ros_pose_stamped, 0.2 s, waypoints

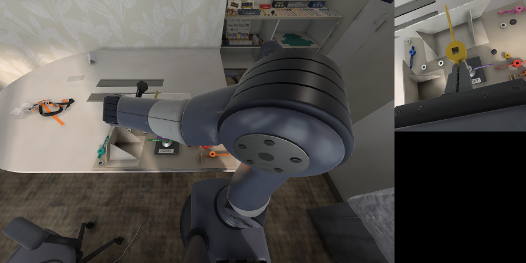R 382 348 363, 64 1 -77, 1 -100 0, 2. Base. Head 0 56. Camera 11 154 778, 56 0 -83, 0 -100 0
pose: {position: {x: 0.3815, y: 0.3480, z: 0.3625}, orientation: {x: -0.940, y: -0.003, z: -0.342, w: 0.002}}
gripper: {position: 0.0017}
base: {forward: 0.0000, left: 0.0000, turn_left: 0.000}
head: {pan: -0.002, tilt: 0.979}

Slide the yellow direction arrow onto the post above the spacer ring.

pose: {position: {x: 0.3868, y: 0.3462, z: 0.3569}, orientation: {x: -0.939, y: -0.003, z: -0.344, w: 0.002}}
gripper: {position: 0.0002}
